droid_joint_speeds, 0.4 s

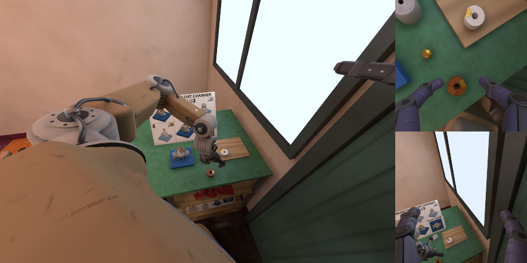R joints 127 21 -69 131 -77 -27 -90, 386 10 594, 74 62 -27, 60 -79 -16, 126, tips 0 -74 146, 0 74 147. L joints 77 45 -109 113 -58 -36 -88, 369 285 72, 30 1 -95, 48 -86 14, 56, tips 0 37 146, 0 -36 146. Torso joints 557. Base. Head 49 45. Camera 71 62 669, 47 54 -70, 75 -66 0

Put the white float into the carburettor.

[0.00, 0.00, 0.00, 0.00, 0.00, 0.00, 0.01, 0.00, 0.000, 0.000, 0.000, 0.000, 0.000, 0.000, 0.01, -0.19, 0.38, -0.80, -0.30, 0.65, 1.26, 0.55, 0.000, 0.000, 0.000, 0.000, 0.000, 0.000, 0.000, 0.000, 0.000, 0.000, 0.00, 0.00]
